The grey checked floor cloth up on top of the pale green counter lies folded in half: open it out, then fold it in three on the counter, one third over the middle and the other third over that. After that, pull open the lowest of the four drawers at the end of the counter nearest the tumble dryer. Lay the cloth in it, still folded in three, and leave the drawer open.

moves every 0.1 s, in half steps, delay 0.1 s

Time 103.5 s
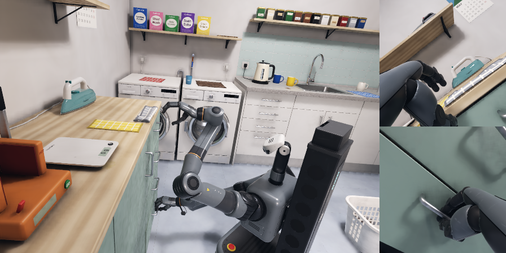C522 R471769535443582506418443508000t517554618i525562623m506560623r485569621e603723542 L482593498422562508561579493060t517491624i527414625m506415625r484414621e507637425

R547498500r500497499e542506544
R555498500500502498500
R564498500499502496500
R572498501499504496500t503512494i499488496
R576500502499504496500
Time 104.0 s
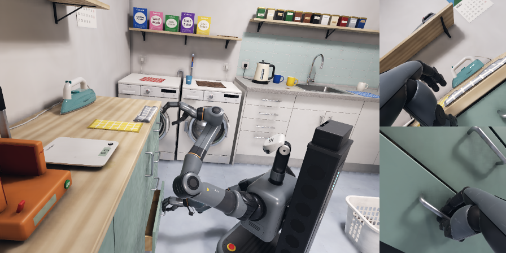C522 R484769535444583506418444509000t517554618i525561623m506560623r486568621e615725553 L482593498422562508561579493060t517491624i527414625m506415625r484414621e507637425

R576500502499504496500e560498542
R576498502501504496500m500496499
R576498502501504496500
R576498502499504496500
R576500502499504496500t503513493i499488496
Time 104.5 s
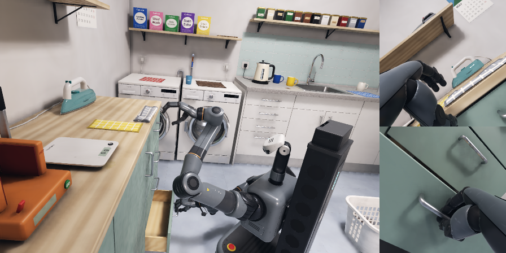C522 R505769535448585508416447512000t517554618i525561623m506560623r485569621e631725564 L482593498422562508561579493060t517491624i527414625m506415625r484414621e507637425

R576500502499504496500e560490522
R576498502499504496500
R576498502499504496500
R577498504499504496500
R575498504499504496500m500496498
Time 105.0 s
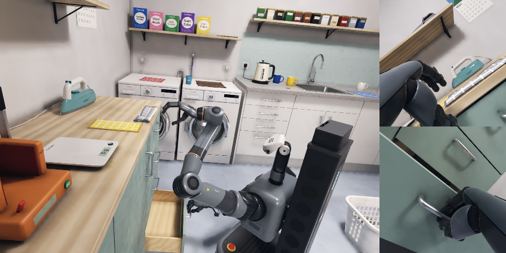C522 R526769535451587508414450514000t517554618i525561624m506559623r485569621e648723569 L482593498422562508561579493060t517491624i527414625m506415625r484414621e507637425

R575498504499504496500e559482509
R574498502499504496500e559478508
R570498503499504496500e558480504
R564498502499504496500e553480501
R554498503e545480500
